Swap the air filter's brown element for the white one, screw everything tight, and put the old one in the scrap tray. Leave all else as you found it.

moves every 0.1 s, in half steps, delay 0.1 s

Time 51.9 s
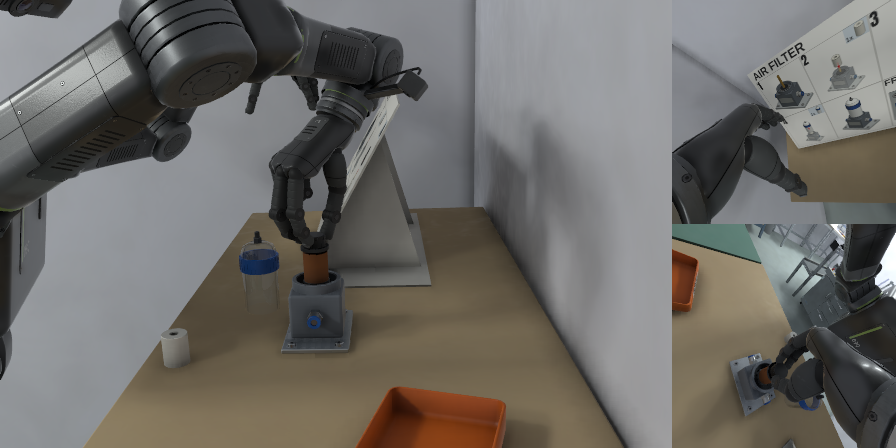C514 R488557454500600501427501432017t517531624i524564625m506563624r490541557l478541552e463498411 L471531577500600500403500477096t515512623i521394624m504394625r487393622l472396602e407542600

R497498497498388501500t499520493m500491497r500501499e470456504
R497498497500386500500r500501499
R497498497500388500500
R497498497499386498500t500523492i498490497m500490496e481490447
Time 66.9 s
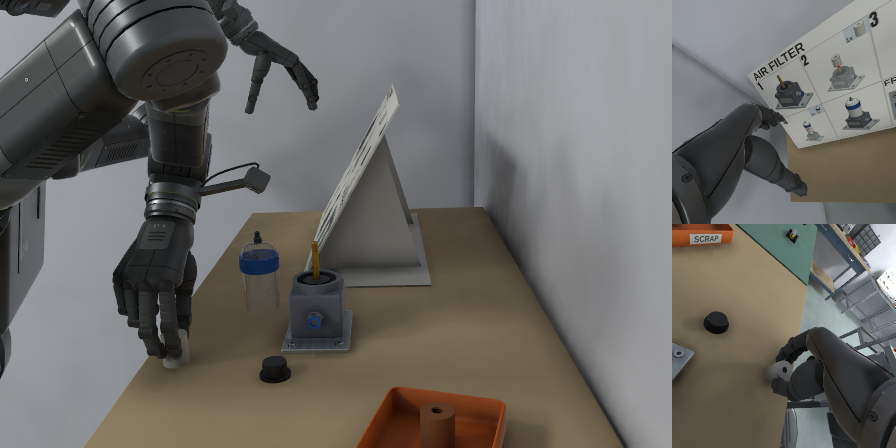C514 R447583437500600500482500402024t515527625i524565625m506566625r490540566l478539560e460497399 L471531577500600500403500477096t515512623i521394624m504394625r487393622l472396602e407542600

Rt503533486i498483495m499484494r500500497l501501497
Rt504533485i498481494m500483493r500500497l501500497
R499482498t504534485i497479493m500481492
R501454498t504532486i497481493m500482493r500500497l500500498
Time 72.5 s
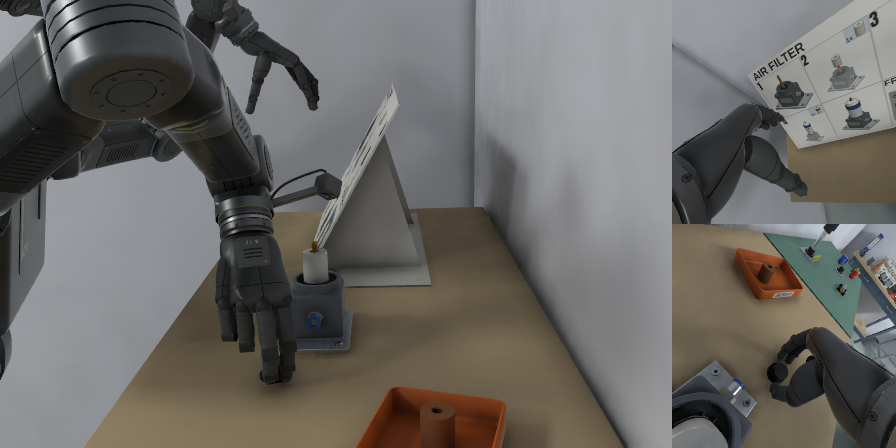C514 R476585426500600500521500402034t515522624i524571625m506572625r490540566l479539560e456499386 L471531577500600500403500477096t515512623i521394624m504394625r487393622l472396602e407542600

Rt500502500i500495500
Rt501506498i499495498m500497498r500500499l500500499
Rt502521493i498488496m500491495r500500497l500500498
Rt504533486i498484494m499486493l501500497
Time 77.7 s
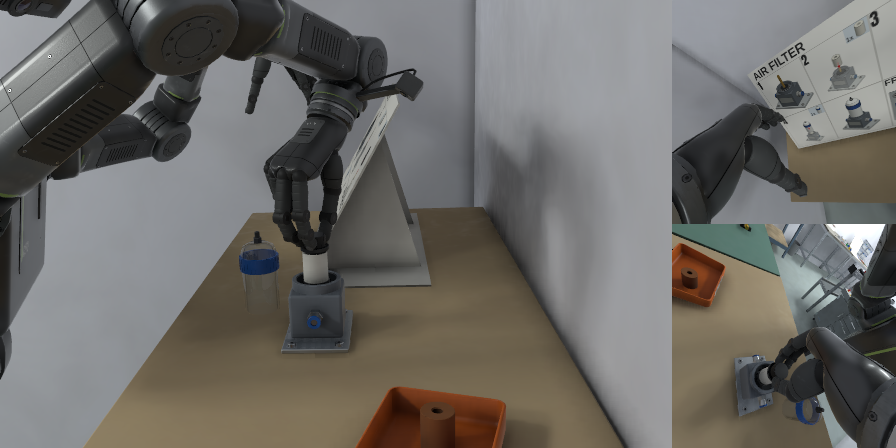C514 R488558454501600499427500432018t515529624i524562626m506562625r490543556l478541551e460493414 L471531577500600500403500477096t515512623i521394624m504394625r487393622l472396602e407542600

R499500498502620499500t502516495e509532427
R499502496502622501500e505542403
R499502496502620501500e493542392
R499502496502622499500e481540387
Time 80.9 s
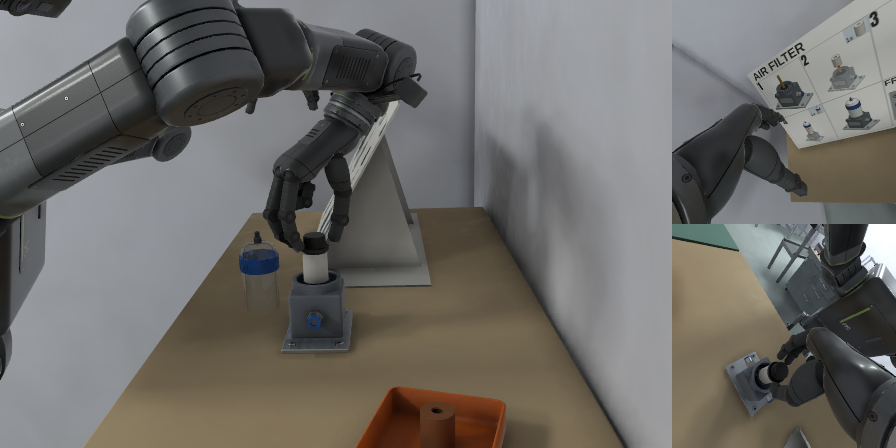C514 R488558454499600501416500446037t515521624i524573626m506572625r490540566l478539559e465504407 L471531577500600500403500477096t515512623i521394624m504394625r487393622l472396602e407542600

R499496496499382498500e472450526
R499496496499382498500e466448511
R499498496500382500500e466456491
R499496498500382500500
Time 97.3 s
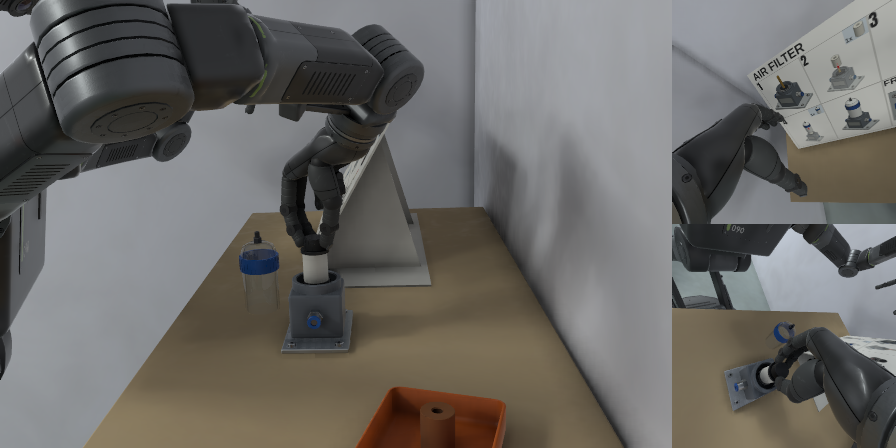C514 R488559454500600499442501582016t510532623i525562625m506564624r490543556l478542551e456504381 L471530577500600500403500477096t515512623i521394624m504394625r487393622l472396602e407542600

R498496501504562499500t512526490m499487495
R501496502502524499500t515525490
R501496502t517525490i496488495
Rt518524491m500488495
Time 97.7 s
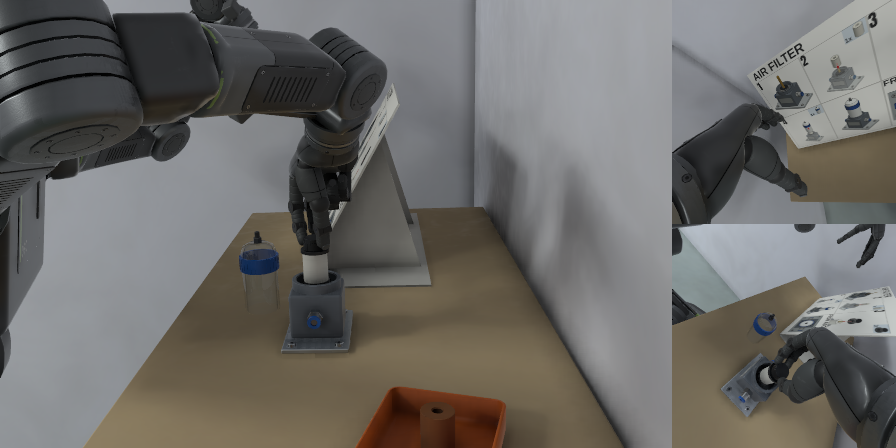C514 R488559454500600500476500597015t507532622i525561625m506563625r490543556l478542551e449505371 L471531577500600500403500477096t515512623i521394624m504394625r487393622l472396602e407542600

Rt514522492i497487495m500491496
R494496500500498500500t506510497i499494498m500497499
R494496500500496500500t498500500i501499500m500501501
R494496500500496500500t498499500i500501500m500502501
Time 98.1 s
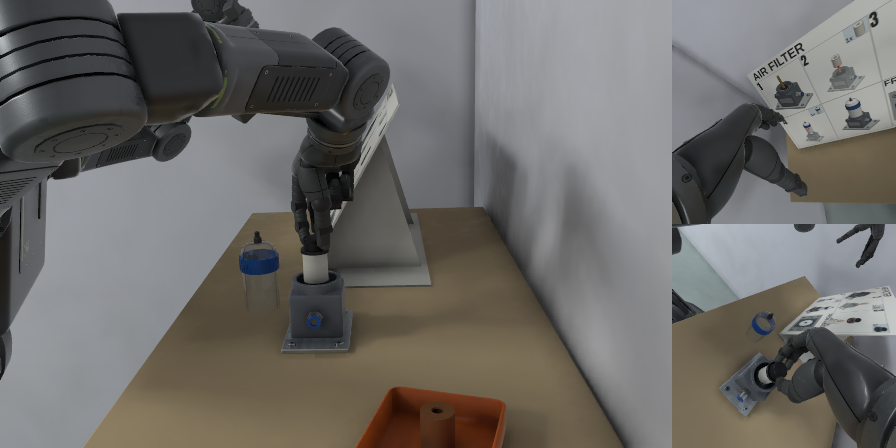C514 R488559454500600500475500597016t509531623i525563625m506562624r490543556l478542551e449505371 L471531577500600500403500477096t515512623i521394624m504394625r487393622l472396602e407542600

R496496499500494500500t499499500i500501500m500503500
R498498499500494500500t501499500i500502500m500503500
R498498499500494500500t501497500i500504500m500504500
R498482499500478500500t505489500i499509500m500510500r500498503l500498504
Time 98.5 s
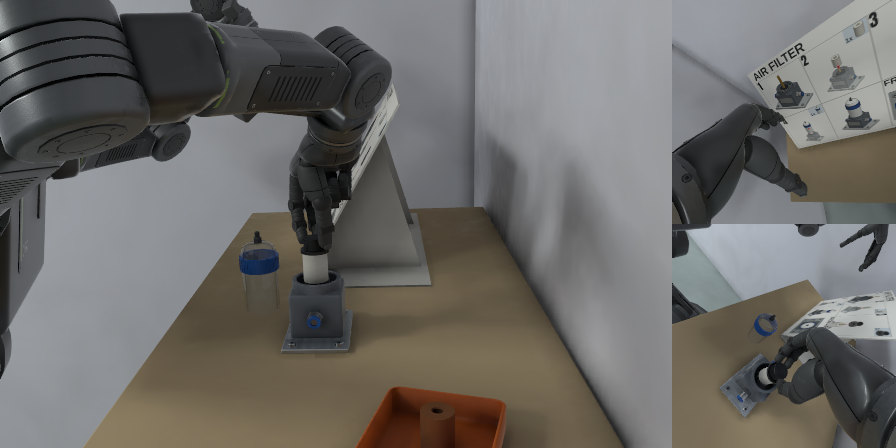C514 R488559454500600500472500596021t507529623i526565625m506565625r490543556l478542551e450506372 L471531577500600500403500477096t515512623i521394624m504394625r487393622l472396602e407542600

R498460499500452500500t506487501i499510500m500510500r500497504l500499503
R490454509500430500500t506491501i499508500r500499505l501498506
R479462522500420500500i499504500r500499503l501499504
R468476536498410501500l500500503
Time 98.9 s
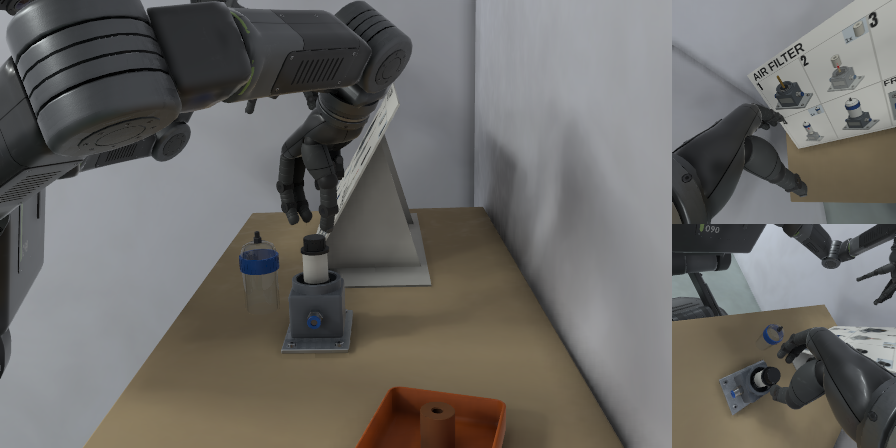C514 R487552455500600500440500580043t514517624i525575625m506576625r490541561l478540555e454505377 L471531577500600500403500477096t515512623i521394624m504394625r487393622l472396602e407542600

R464488541498406501500r500500502l500500502
R460498542500400500500t501495500i500506500m501506500r500500502l500500502e539494597
R460502542500400500500t501489500i500512500m501512500l501499502
R460506542500400500500t500485500i500516500m500515500r500500502
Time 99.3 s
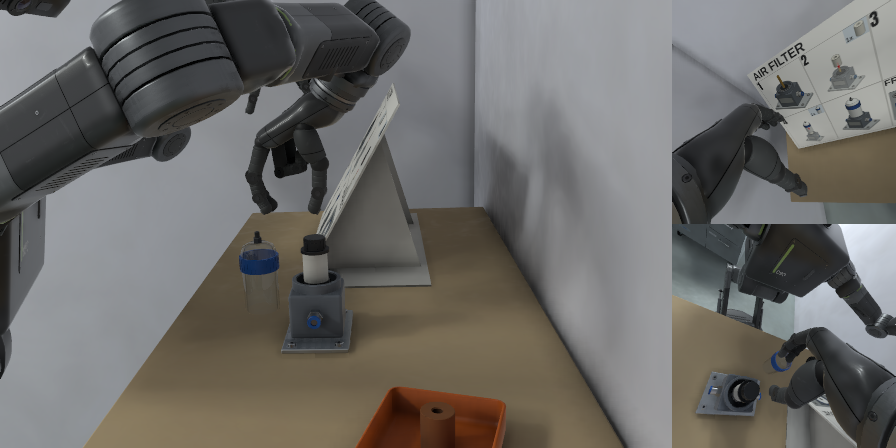C514 R480550463500600500403500526049t515515624i524579625m506579625r490541563l478539558e462504394 L471531577500600500403500477096t515512623i521394624m504394625r487393622l472396602e407542600

R462510542500400500500t500488500i500511500m500511500r500500502
R463512539500404500500r500500502e507486592
R464516537500410500500e484454592
R467524532499418498500e477452581
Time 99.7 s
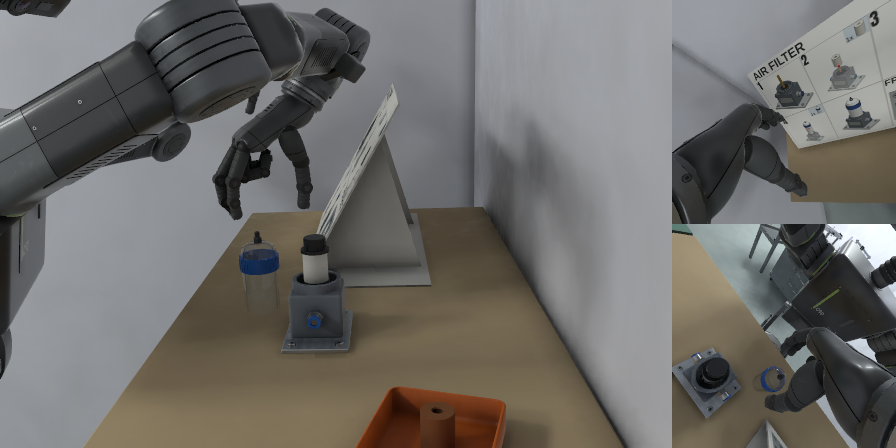C514 R472552472500600500409500459075t515502624i524592625m506592625r490540565l479539559e466504413 L471531577500600500403500477096t515512623i521394624m504394625r487393622l472396602e407542600

R472532526500426500500e486478564
R483526513500448500500e498500538
R495512504e500502516
hold
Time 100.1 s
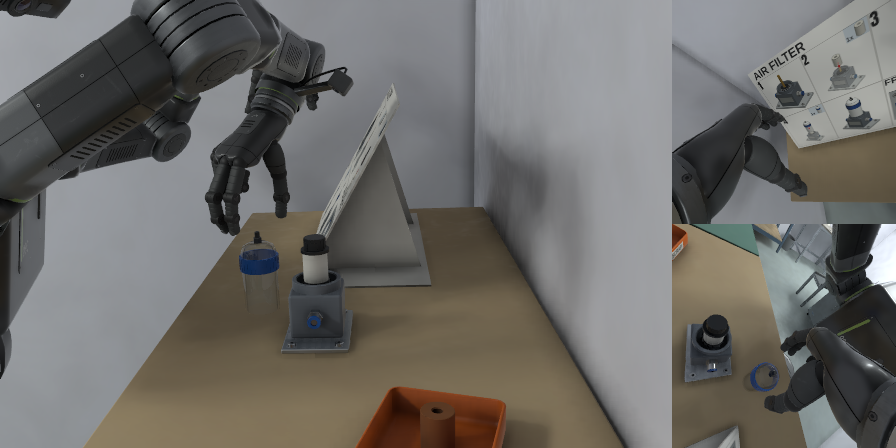C514 R468558476500600500435500424076t515501624i524592625m506592625r490540566l479539559e463498425 L471531577500600500403500477096t515512623i521394624m504394625r487393622l472396602e407542600

hold
R497500497500500500500
R498506499
R497530497
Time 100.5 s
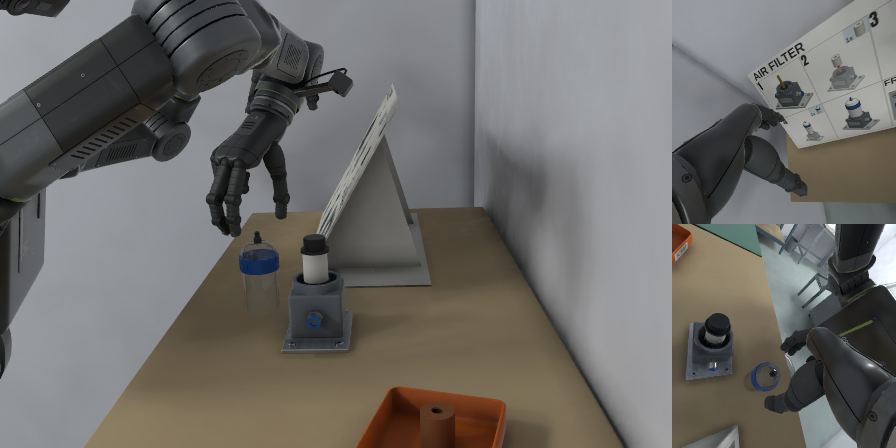C514 R468558476500600500436500424076t515501624i524592625m506592625r490540566l479539559e463498426 L471531577500600500403500477096t515512623i521394624m504394625r487393622l472396602e407542600

R499554496t500505500i500496500m500496500
R498566494t500506500i500495500m500495500
R499556496t500510500i500492500m500491500
R498532499500498500500t500512500i500488500m500488500
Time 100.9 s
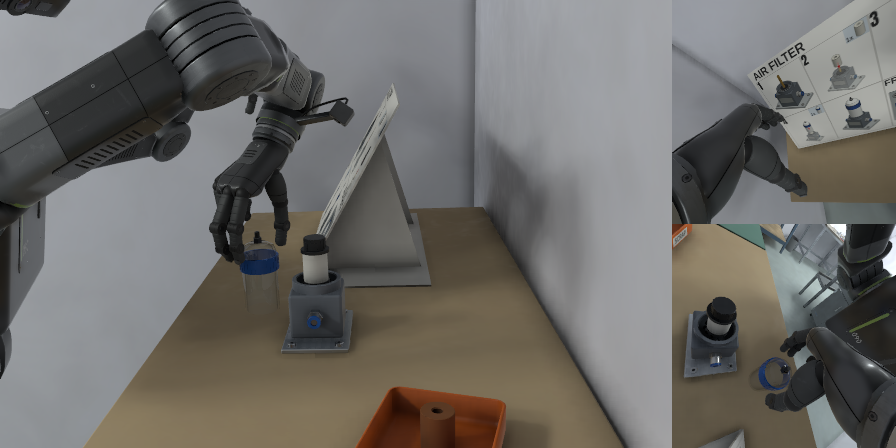C514 R468569476500600500436500424068t515505624i524588625m506588625r490540566l479539559e465502426 L471531577500600500403500477096t515512623i521394624m504394625r487393622l472396602e407542600

R498508499500496500500t500512500i500488500m500488500
Rt500511500i500489500m500489500
R499496496502496499500t500506500i499497500m500497500
Rt502522496i499492499m500492498r500500498l500501498
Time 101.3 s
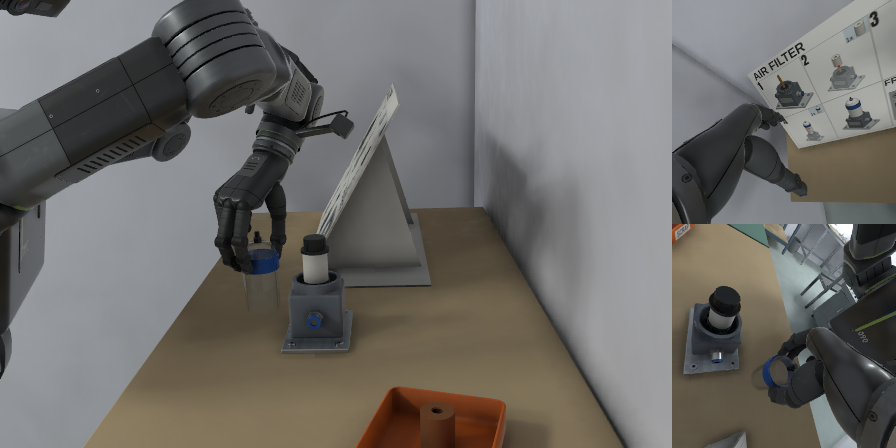C514 R468571476500600499437499422047t515515624i524577626m506576626r490540566l479539559e466504427 L471531577500600500403500477096t515512623i521394624m504394625r487393622l472396602e407542600

Rt503537489i498485496m499485494r500500497l501500497
R498498499t504539487i498482495m499483493
Rt504539487i498478495m499479493r500500497l501500497
Rt503537488m500480494r500500497
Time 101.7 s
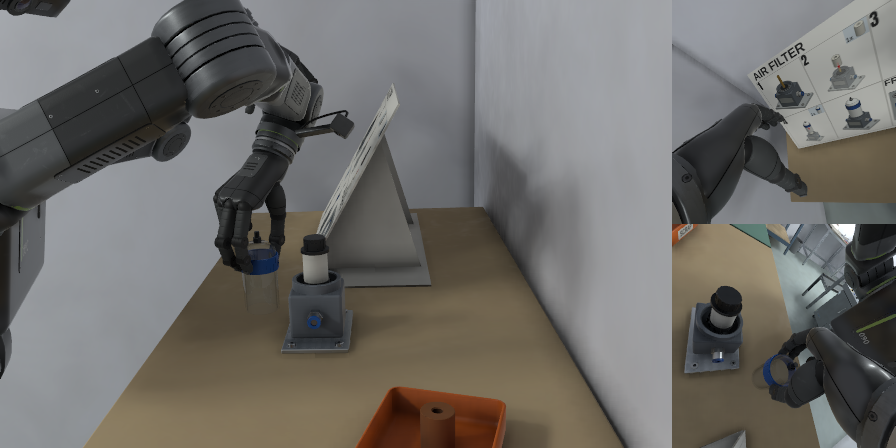C514 R468571476500600500438500422043t515519624i523577625m505577625r490540563l479539557e466504426 L471531577500600500403500477096t515512623i521394624m504394625r487393622l472396602e407542600

Rt503535489i498479496m500481495l500500498
Rt502532490i498482496m500484495r500500497l500500498
Rt502528492i499485497m500486496l500500498
Rt502524494i499487498m501488497r500501497l500501498
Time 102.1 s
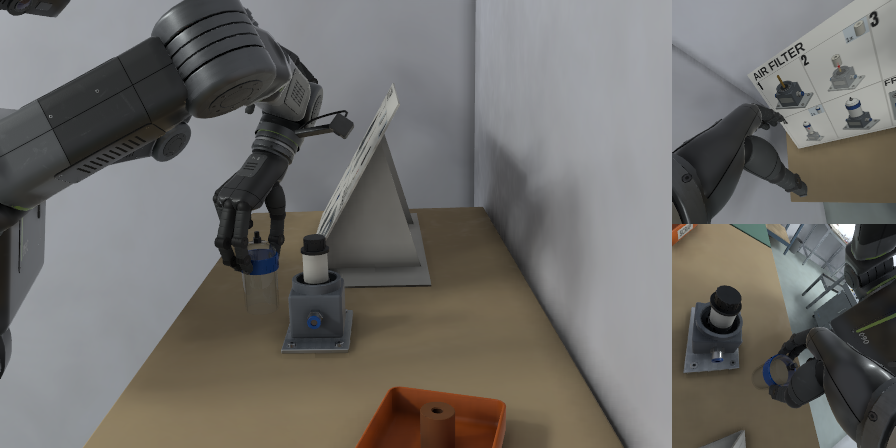C514 R468571476500600500438500422044t515518624i524577625m505576625r490540559l479539554e466504426 L471531577500600500403500477096t515512623i521394624m504394625r487393622l472396602e407542600

Rt502522495i499488498m501489497l500501498
Rt501520496i499489498m500490497
Rr500501499l500501499
R499496496t502521496l500501499
R499476496500482500500t502524495i498488498m500489497r499501499
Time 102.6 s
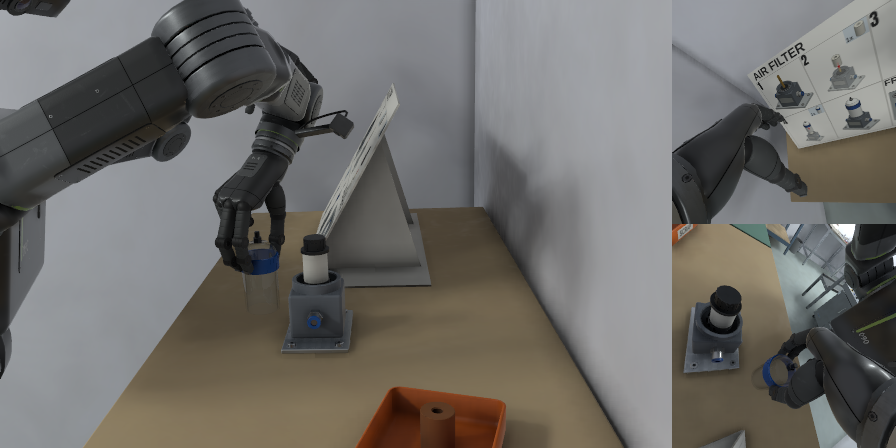C514 R468571476500600500438500422044t515517624i524576625m506576625r490541557l479540552e466504426 L471531577500600500403500477096t515512623i521394624m504394625r487393622l472396602e407542600

R499448496500458500500t502527494i498487498m500488497r499501499e482468511
R498422499500438500500t503529493i498486498m500487497l500501500e465442518
R499410496499428498500m500487496r500501499e448420514
R500406494499420498500e432408508
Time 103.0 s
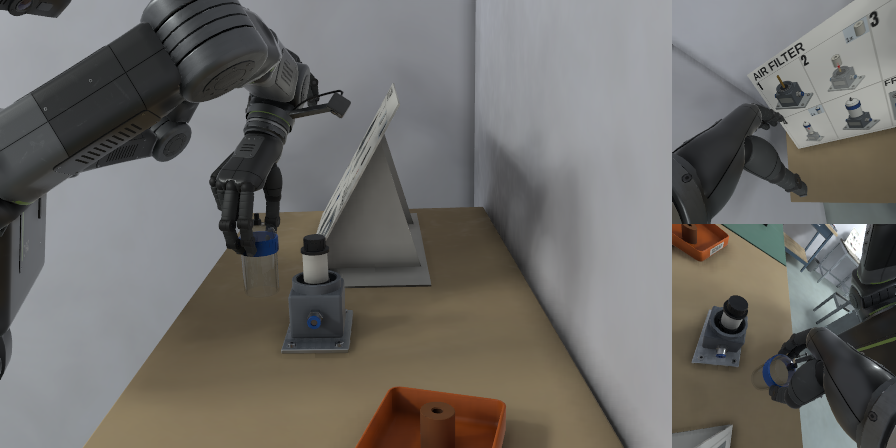C514 R468563476500600500458500409044t515517624i524576625m506576625r490542556l478541551e463498427 L471531577500600500403500477096t515512623i521394624m504394625r487393622l472396602e407542600

R504406491500416500500t502527493e426410495
R505406488498410501500e435428476
R508408485500408500500e456454454
R513412480500406500500t502526494m500488497e464466435
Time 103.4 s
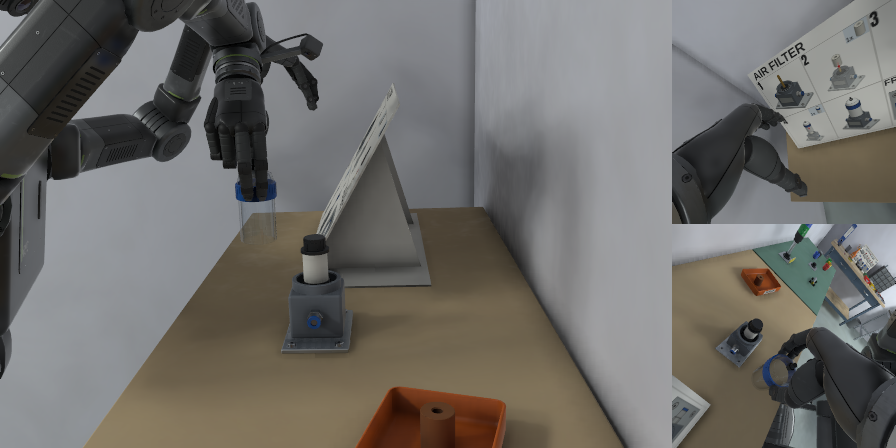C514 R469544475500600500515500401044t515517624i524576626m506576625r490543556l478542551e449481426 L471530577500600500403500477096t515512623i521394624m504394625r487393622l472396602e407542600

R520414474500404500500e461470419
R527422463500402500500e472488400
R537436453500402500500t502524495i499487498e490516382
R548466439500406500500
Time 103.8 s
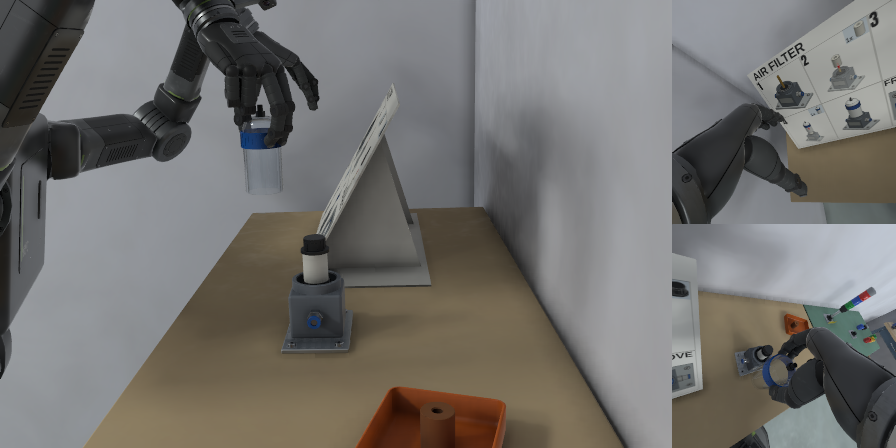C514 R473527470500600500573500432044t515517624i524576626m506576625r490543556l478542551e443476409 L471531577500600500403500478096t515512623i521394624m504394625r487393622l472396602e407542600

R556496433499410498500m499489497
R551528438499414498500t503523495i498488498
R541550447499418498500
R525562464500426500500
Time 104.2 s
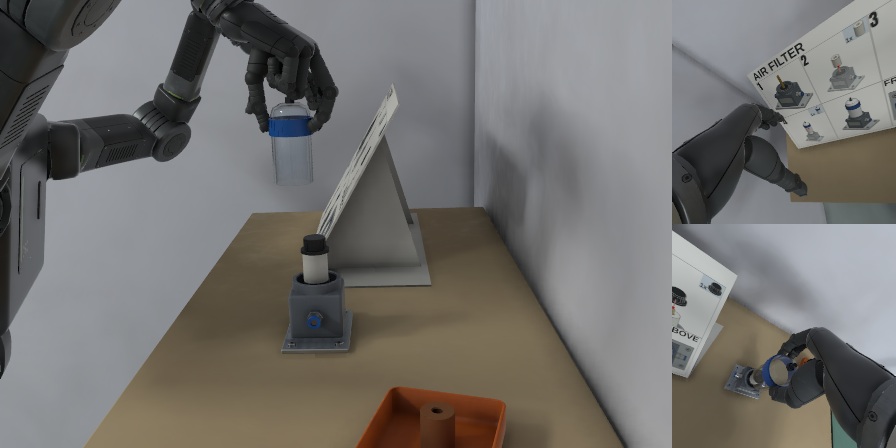C514 R483526458500600500599500488044t515517624i524576626m506576625r490543556l478542551e445488384 L471531577500600500403500477096t515512623i521394624m504394625r487393622l472396602e407542600

R513564480500434500500t502525495i499487498m500489497
R502546493500454500500
R499520498499478498500
hold
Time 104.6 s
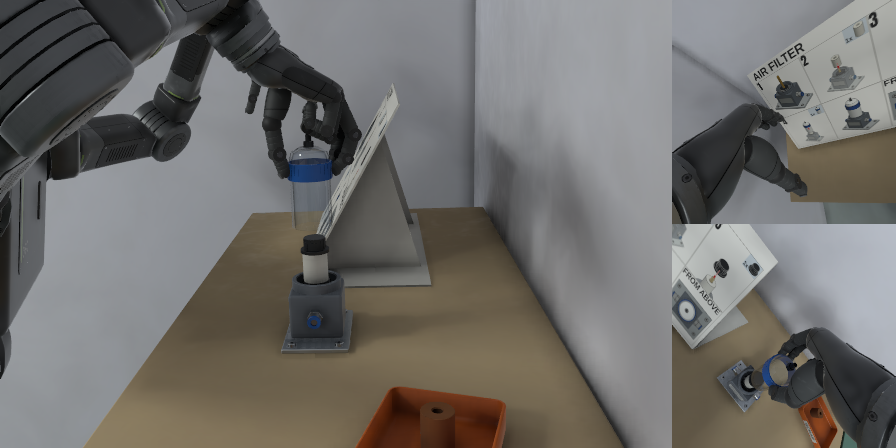C514 R487538454500600500595500533044t515517624i524576626m506576625r490543556l478542551e447504369 L471531577500600500403500477096t515512623i521394624m504394625r487393622l472396602e407542600

hold
hold
R498498499
hold
R498510499
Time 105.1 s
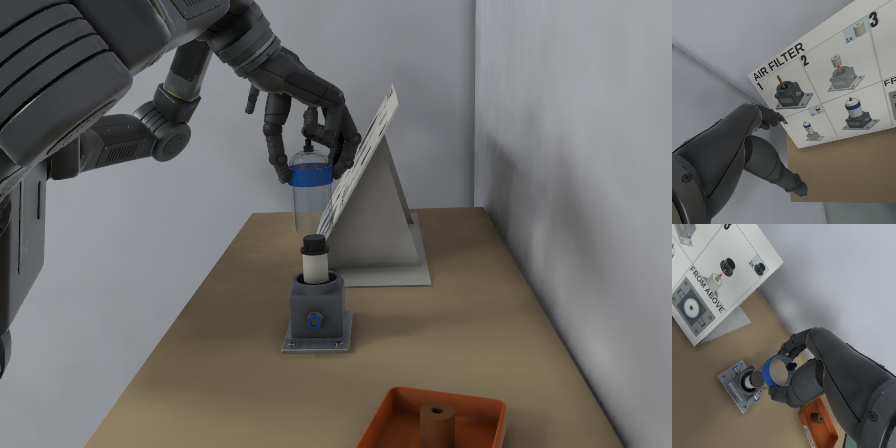C514 R487538454500600500594500535044t515517625i524576626m506576625r490543556l478542551e447504369 L471531577500600500403500477096t515512623i521394624m504394625r487393622l472396602e407542600

R499526498501500502500
R499546498
R500558500
R498556499
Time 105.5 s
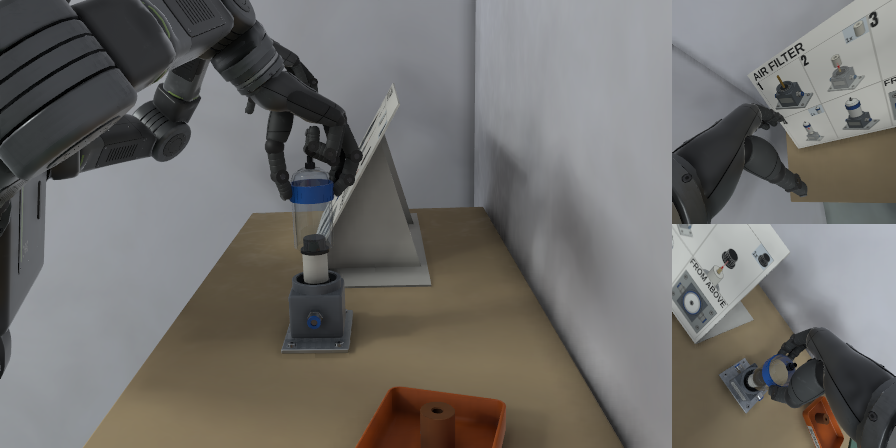C514 R488545454499600500594501535044t515517625i524576626m506576625r490543556l478542551e447506368 L471531577500600500403500477096t515512623i521394624m504394625r487393622l472396602e407542600

R498546499
R498532499e501508496
R498524501
R498510501
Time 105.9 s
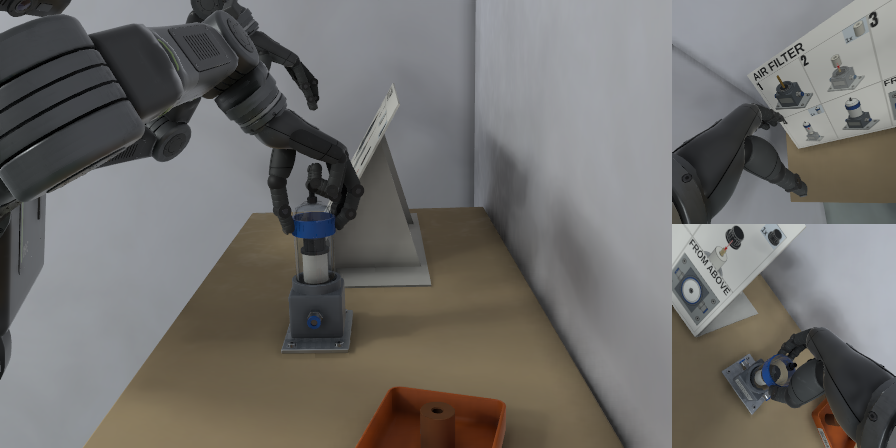C514 R488554454500600500594500535044t515517625i524576626m506576625r490543556l478542551e449510367 L471531577500600500403500477096t515512623i521394624m504394625r487393622l472396602e407542600

R498510499
Rt501525494i498486497m500488497
hold
Rt501527494i498485497m500487497
R496506495t502529493i498484497m500486496
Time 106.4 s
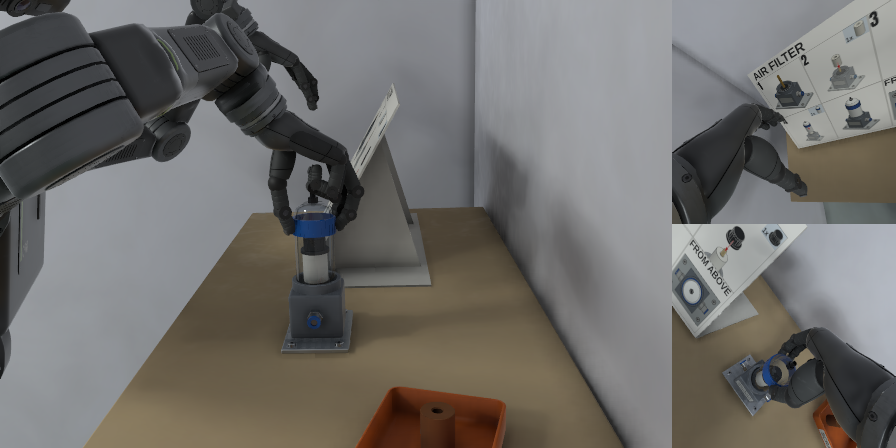C514 R488554454500600500594500535044t515517624i524577626m506576625r490543556l478542551e449510367 L471531577500600500403500477096t515512623i521394624m504394625r487393622l472396602e407543600

R496498495
R497494497
R498492501
R499492502t502528493m500487496
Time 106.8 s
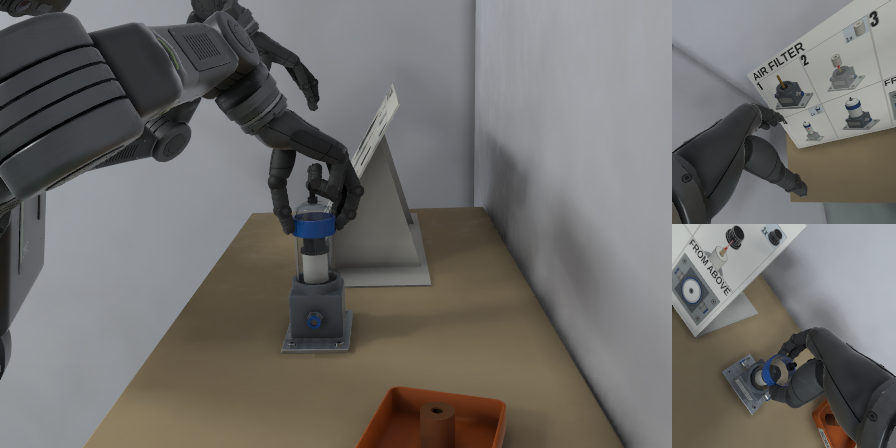C514 R488553454499600500594501535044t515517624i524576626m506576625r490543556l478542551e449510367 L471531577500600500403500477096t515512623i521394624m504394625r487393622l472396602e407543600

hold
Rt501526494i499486497m500488497
hold
hold
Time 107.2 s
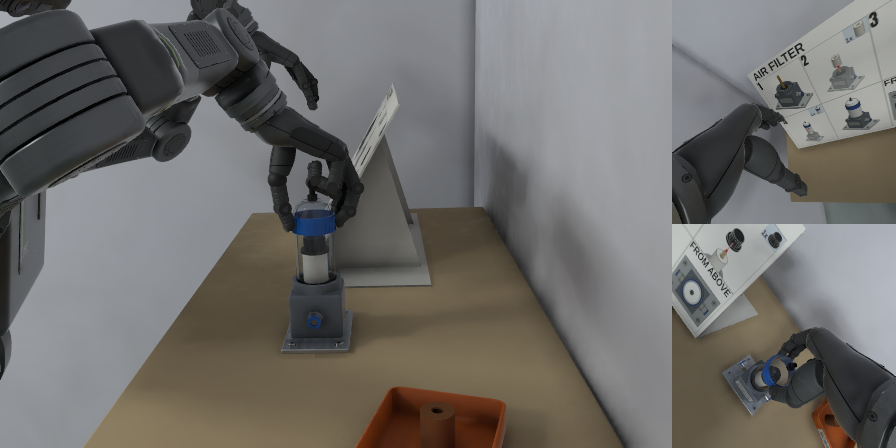C514 R488553454499600500594501535044t514517624i524576626m506576625r490543556l478542551e449510368 L471531577500600500403500477096t515512623i521394624m504394625r487393622l472396602e407542600

R499502498t502525494
R498506499i498487498
R498510499
R498510499
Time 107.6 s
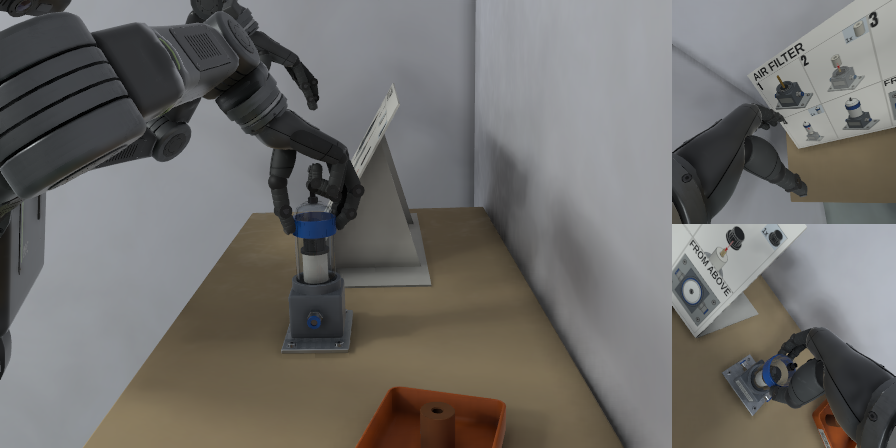C514 R488554454499600500594501535044t514517624i524576626m506576625r490543556l478542551e449510368 L471531577500600500403500477096t515512623i521394624m504394625r487393622l472396602e407542600

hold
hold
Rt503524495m500489497
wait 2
R498500499500544500500
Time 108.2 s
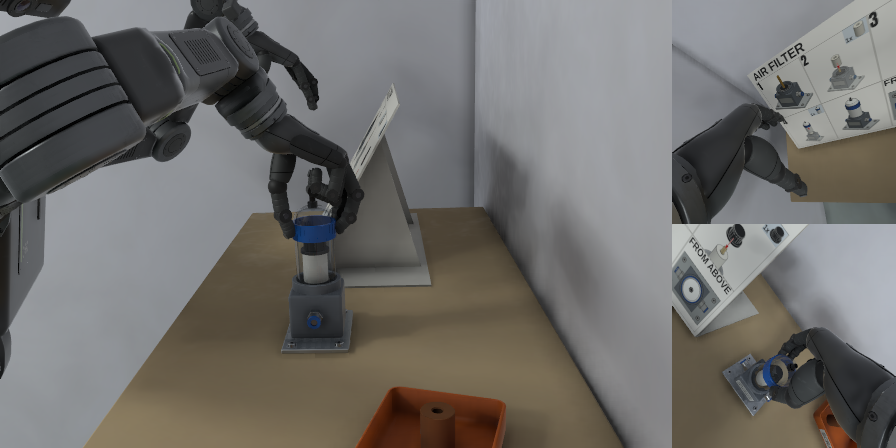C514 R488555454500600500594500535044t514517624i524576626m506576625r490543556l478542551e449511367 L471531577500600500403500477096t515512623i521394624m504394625r487393622l472396602e407542600

R498500499500590500500e527446567
R498500499498616501500
R498500499498620501500
R498502499498618501500e524440612
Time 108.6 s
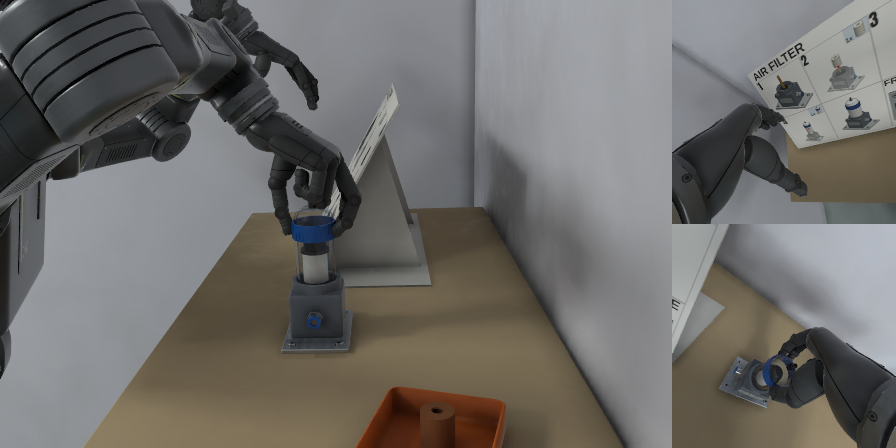C514 R488555454500600500597501477044t514517624i524576626m506576625r490543556l478542551e453503378 L471531577500600500403500477096t515512623i521394624m504394625r487393622l472396602e407542600

R498502499498618501500e501424616
R497500497500618500500e495436611
R497500497500618500500t504525494e495454603
R499500496500618500500e503478586
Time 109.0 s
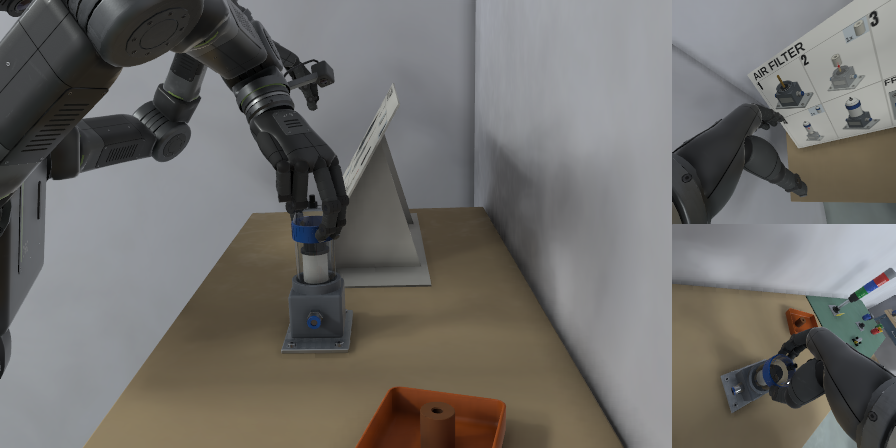C514 R487555454500600500551500414044t514517624i524576626m506576625r490543556l478542551e455490400 L471531577500600500403500477096t515512623i521394624m504394625r487393622l472396602e407542600

R499500496500618500500
R499502496500620500500e520516550
R499502496501618502500
R499500496501618502500
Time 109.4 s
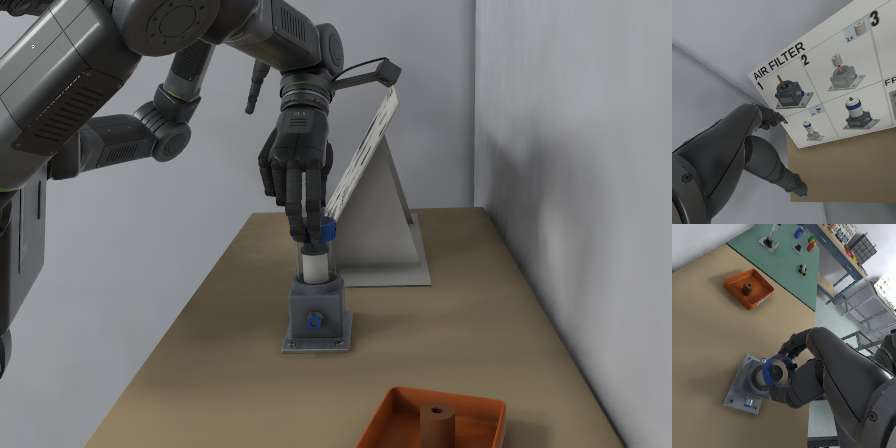C514 R487555454500600500472500404044t515517624i524576626m506575625r490543556l478542551e456488413 L471531577500600500403500477096t515512623i521394624m504394625r487393622l472396602e407542600

R499500496500618500500
R497502497500616500500
R497500497502618499500e509520456
R498502494502618499500e510530431
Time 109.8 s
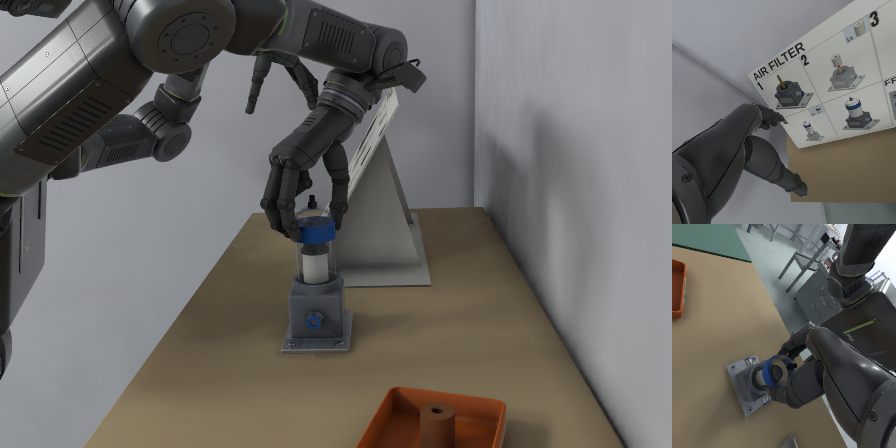C514 R487555454500600499411500454044t515517624i524576626m506575625r490543556l478542551e459492414 L471531577500600500403500477096t515512623i521394624m504394625r487393622l472396602e407542600

R498502494502620499500e506538409
R496502495500618500500e499542397
R497502497502618499500e484538390
R497500497502618499500e472534390
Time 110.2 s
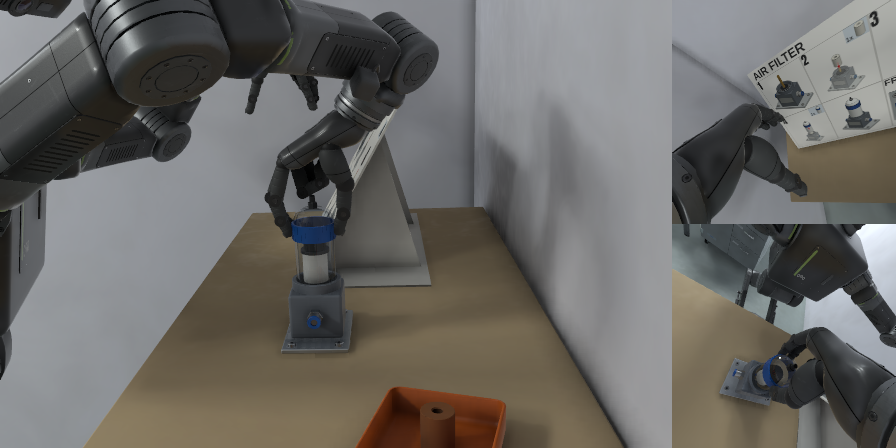C514 R487555454500600499406500533044t514516624i524576626m506575625r490543556l478542551e460498398 L471531577500600500403500477096t515512623i521394624m504394625r487393622l472396602e407542600

R496500495502618499500
R496502495502618499500e446516401
R497502497500618500500e442516408
R497500497500618500500
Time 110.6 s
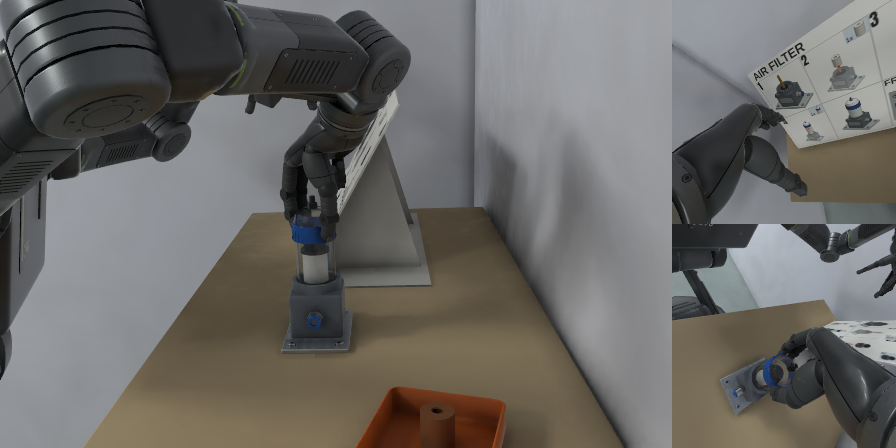C514 R487555454500600499459500591044t513517624i524576626m506575625r490543556l478542551e452502377 L471531577500600500403500477096t515512623i521394624m504394625r487393622l472396602e407542600

R497500497502612499500t504519496i499490498m500492498
R495500497501572498500t501506499i499497499m500497499e457480472
Rt500499500i499500500m500501500
R498500499500502500500t500498500i500501500
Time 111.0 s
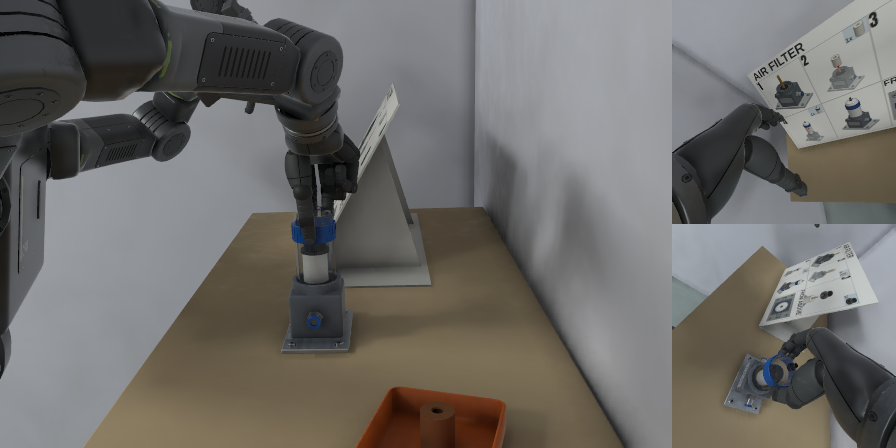C514 R487555454500600500520500598045t513517624i524577625m506577625r490543556l478542551e441500367 L471530577500600500403500477096t515512623i521394624m504394625r487393622l472396602e407542600

Rt501498500i500501500m500501500
Rt501498500i500502500m500502500
Rt501494500i500505500m500505500r500499501l500499501
Rt501493500i500507500m500509500r500499502l500500503
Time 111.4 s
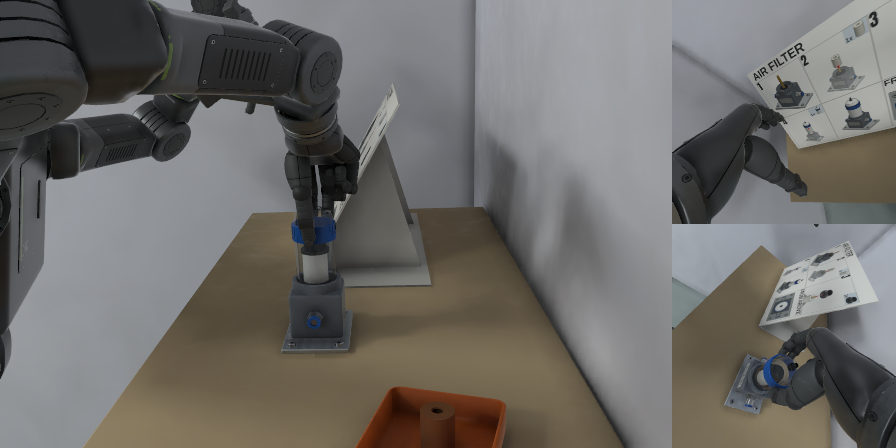C514 R487555454499600500519500598050t513514624i523579625m506579625r490543556l478542551e441501366 L471531577500600500403500477096t515512623i521394624m504394625r487393622l472396602e407542600

Rt501495500i500505500m501506500r500498506l500499504
R498498499499480498500m501503500r500499504l501498506
R498498499499438498500
R500498500500402500500t501500500m500499500r500498503l501499502
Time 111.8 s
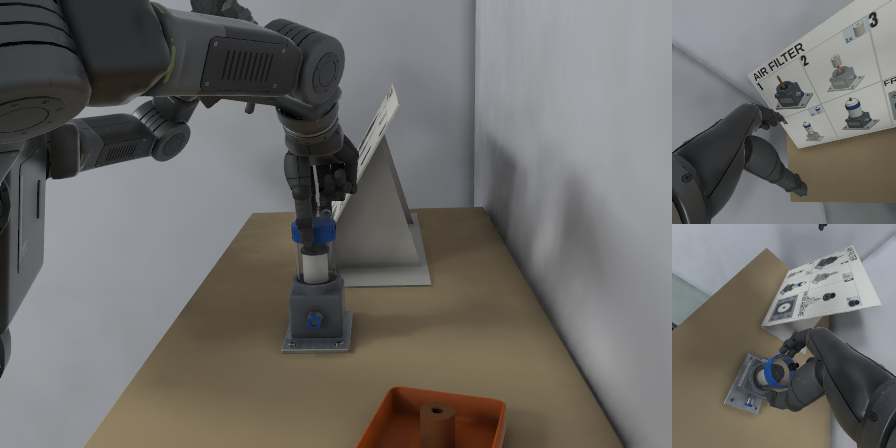C514 R487555454500600500510500600062t514508624i523585625m506586625r490541561l478540556e442501366 L471530577500600500403500477096t515512623i521394624m504394625r487393622l472396602e407542600

R500500500501386502500r500498503l500500502
R501498502500384500500r500499503
R498498501500384500500r500500502
R496496501500386500500
